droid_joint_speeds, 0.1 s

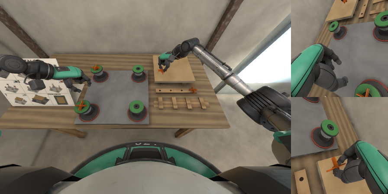R joints 53 34 -51 84 62 -62 -10, 575 -111 139, -1 0 -100, 71 71 0, 0, tips 15 36 124, 16 58 126, 6 44 66, -10 42 59, -21 41 53. L joints 63 96 -74 124 99 -42 -24, 388 304 195, 0 1 -100, -71 70 0, 21, tips 15 -22 124, 15 -72 125, 6 -43 74, -10 -40 66, -21 -39 60. Torso joints 314. Base. Head 0 55. Camera 97 0 577, 52 0 -85, 0 -100 0

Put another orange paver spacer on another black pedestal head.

[0.23, -0.52, -0.12, -0.46, -0.20, -0.01, 0.09, 0.99, 0.000, 0.012, -0.001, 0.005, -0.015, -0.008, 0.000, 0.000, 0.000, 0.000, 0.000, 0.000, 0.000, 0.000, 0.000, 0.00, 0.00, 0.00, 0.00, 0.00, 0.00, 0.00, 0.78, 0.000, 0.000, 0.000, 0.000, 0.000, 0.000, 0.000, 0.000, 0.000, 0.000, 0.000, 0.000, 0.000, 0.000, 0.000, 0.000, 0.000, 0.000, 0.00, 0.00, 0.00]
